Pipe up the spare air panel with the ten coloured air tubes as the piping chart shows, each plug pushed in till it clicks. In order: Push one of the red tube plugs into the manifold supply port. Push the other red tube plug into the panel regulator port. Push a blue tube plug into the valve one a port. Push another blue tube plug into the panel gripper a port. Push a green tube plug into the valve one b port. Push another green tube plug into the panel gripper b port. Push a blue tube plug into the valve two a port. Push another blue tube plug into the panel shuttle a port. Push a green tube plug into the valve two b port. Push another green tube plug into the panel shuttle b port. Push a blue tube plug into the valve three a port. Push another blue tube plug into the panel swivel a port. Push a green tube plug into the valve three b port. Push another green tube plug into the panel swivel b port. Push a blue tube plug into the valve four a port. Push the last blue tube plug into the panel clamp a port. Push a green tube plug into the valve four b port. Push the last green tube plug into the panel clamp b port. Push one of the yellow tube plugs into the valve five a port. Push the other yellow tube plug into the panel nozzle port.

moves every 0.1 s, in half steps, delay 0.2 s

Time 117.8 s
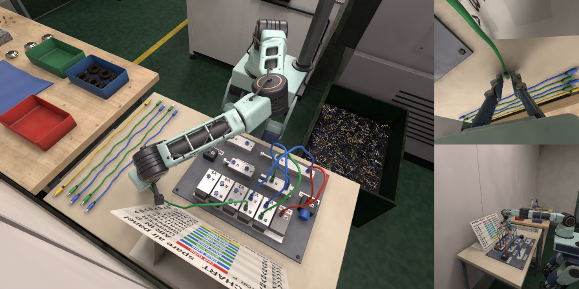C555 R445693343474592529426500433022e538614370

hold
hold
hold
hold
hold
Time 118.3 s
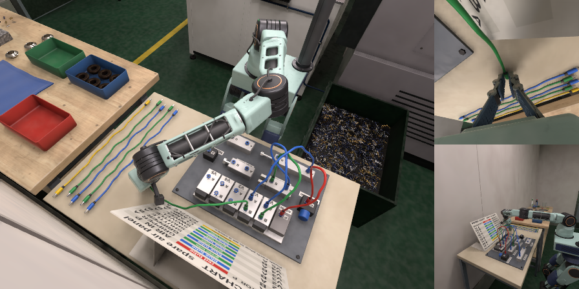C555 R445693343474592529426500433011e538614370

hold
R500480500
R501460502498500497500
R508446504493496490500
R513442508492494484500
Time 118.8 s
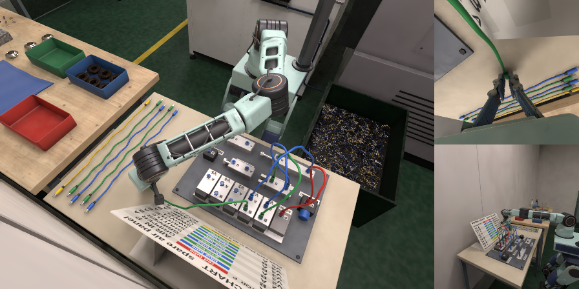C555 R445689343475593528426500433011e538611371

R513446505492494484500e495452513
R511460505494494487500e492466510
R506480501497496492500e497484507
hold
R500502500
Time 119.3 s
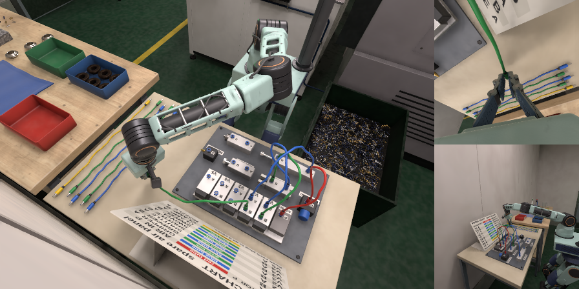C555 R448677344484596521430503429011e537601373

R500500500500500500500
hold
R504498502499500498500
R524494508494496492500
R551486514490492485500
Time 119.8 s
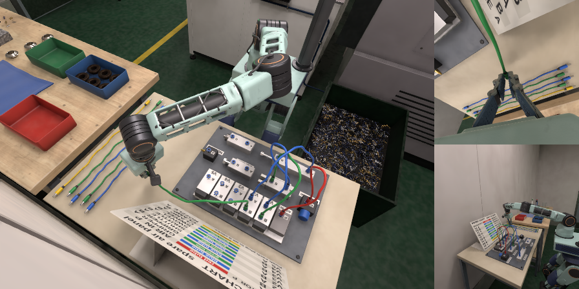C555 R448677345485597520430504429011e537600373

R574478520487490477500
R586476524485488471500e532436522
R590476526483486468500e526434528
R591476528483486468500e518436531
R590476526483486468500e513440534
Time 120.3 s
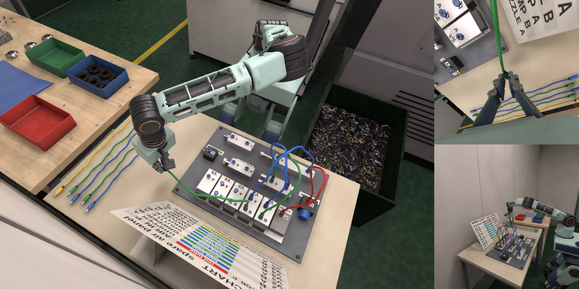C555 R468672350504600507439507421011e546585378

R588478523483486468500e506446534
R588482523483486468500e502452532
R588484523483486468500e500456532
R592488525482486466500e500458532
R594490526483486468500e500464529
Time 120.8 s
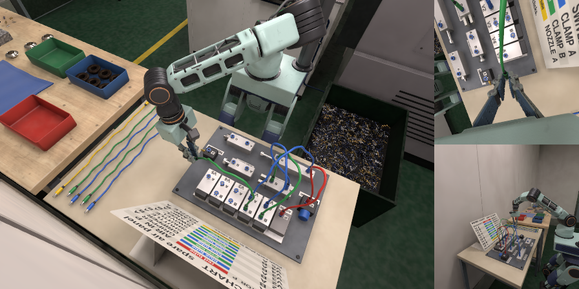C555 R490667356529595493450509414011e549570388

R600494527483486468500e505466528
R608496528483486471500e507470529
R608496528484486472500e511472527
R610498527487486473500e510476525
R604500526488488475500e511482519
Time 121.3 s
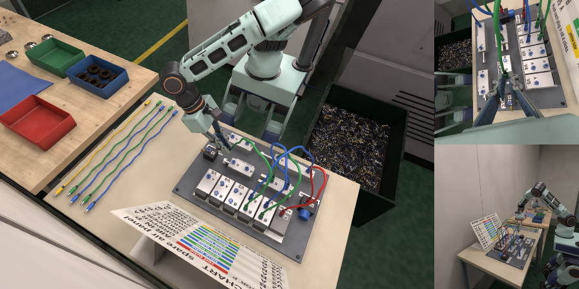C555 R521664363558580483465505406011e551560396

R603504524487490477500e513486515
R600510519489492481500e517492510
R590520512493494486500e518500502
R577530499496496491500e520508491
R562538492e522514483
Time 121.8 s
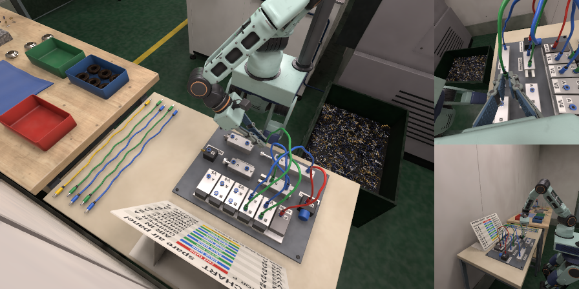C555 R548666369573566481474500403011e555557400

R535538491e514518481
R514532495e505518482
R502516499
R500504500
hold
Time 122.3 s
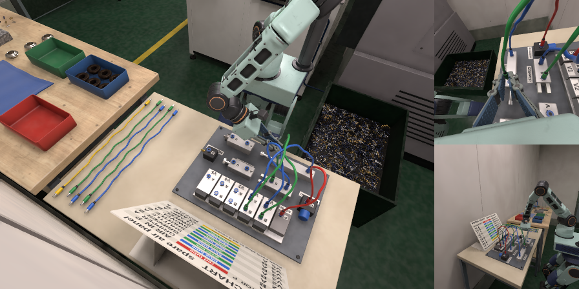C555 R557675367574564481475500403011e558561395

hold
hold
R497508499501498497500
R497516499502498492500
R497520499
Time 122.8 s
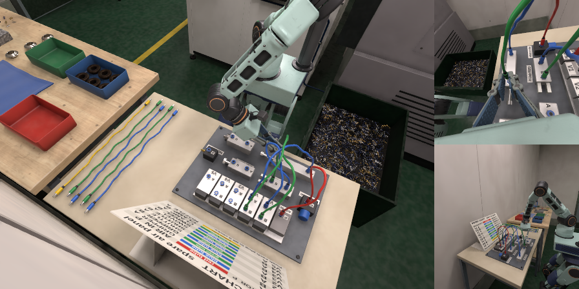C555 R557676367575563482476501403011e557562395

R497522499
R500522500
R500524500
R500526500
R500530500
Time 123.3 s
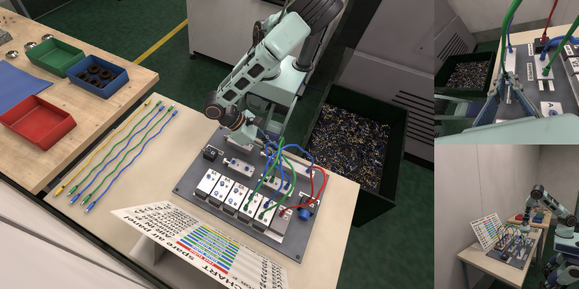C555 R557680367577561482476502403011e554567389

R500524500
R500520500
R500512500
R499504498
R499502498
